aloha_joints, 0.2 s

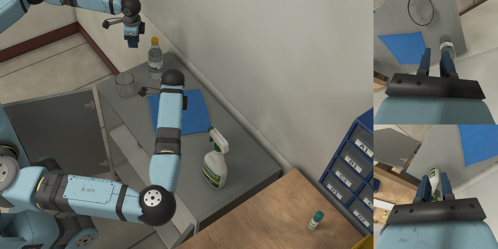R joints 100 49 -92 102 -82 94 -88, 592 -284 1092, 0 0 -100, 63 78 0, 24. L joints 93 26 -89 79 92 -93 14, 693 145 1053, 0 0 -100, 63 77 0, 24. Torso joints 271. Camera 109 -990 2178, 37 48 -80, 82 -57 4
[1.622, 0.453, -1.557, 1.374, 1.610, -1.619, 0.236, 0.25, 1.741, 0.859, -1.606, 1.778, -1.439, 1.642, -1.541, 0.26, 0.271]

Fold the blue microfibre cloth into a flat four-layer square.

[1.592, 0.390, -1.571, 1.348, 1.588, -1.587, -0.023, 0.25, 1.706, 0.752, -1.645, 1.763, -1.475, 1.572, -1.150, 0.26, 0.272]
